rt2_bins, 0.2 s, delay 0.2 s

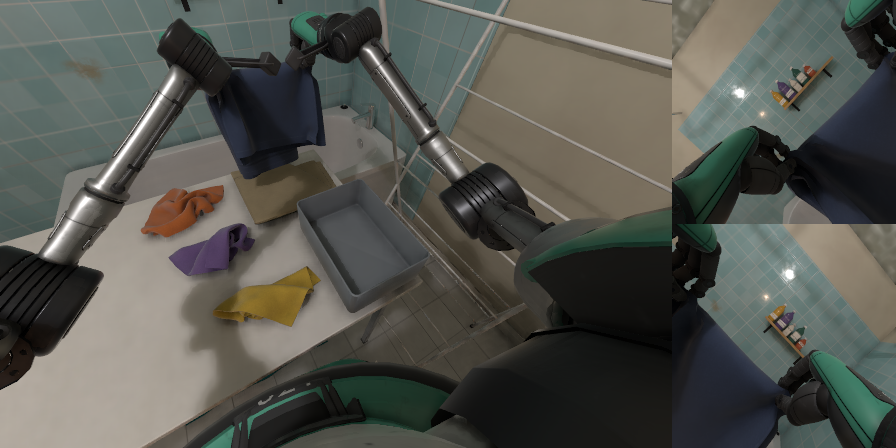R 720 -176 368, 63 2 -77, 74 27 62, 0, tips 14 41 123, 21 54 126, 4 53 128, -13 47 122, -27 49 109. L 681 35 365, 60 19 -78, -80 1 -60, 0, tips 28 -52 119, 26 -66 126, 6 -42 121, -12 -51 121, -28 -52 109. Base. Head -20 49. Camera 98 -31 564, 57 -22 -79, -34 -94 2

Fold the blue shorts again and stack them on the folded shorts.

0 128 128 128 128 128 128 255 128 128 128 128 128 128 128 128 128 128 128 128 128 128 128 128 128 128 128 128 128 255 128 128 128 128 128 128 128 128 128 128 128 128 128 128 128 128 128 128 128 128
